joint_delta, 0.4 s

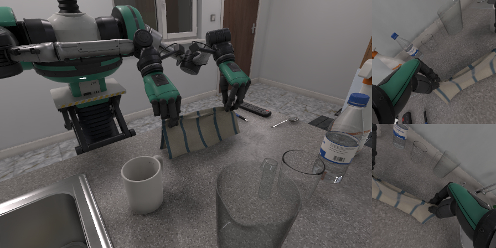R joints 94 6 -90 87 -129 85 -90, 521 108 1017, 4 5 -100, 99 -10 4, 0, tips 15 37 125, 24 47 125, 6 48 125, -10 43 56, -22 42 51. L joints 37 52 -16 106 53 -79 20, 543 303 1016, 2 -7 -100, -100 9 -3, 0, tips 14 -37 125, 24 -48 125, 6 -49 125, -10 -43 56, -22 -42 51. Torso joints 291. Camera 944 -139 1282, -72 50 -49, 58 82 -2

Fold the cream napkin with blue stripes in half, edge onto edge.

R521497494468480537545500t501513496i498495498m500496498r500500500l500500500 L616413444370511535376500t501486495i498506497m500505497r500500500l501500501
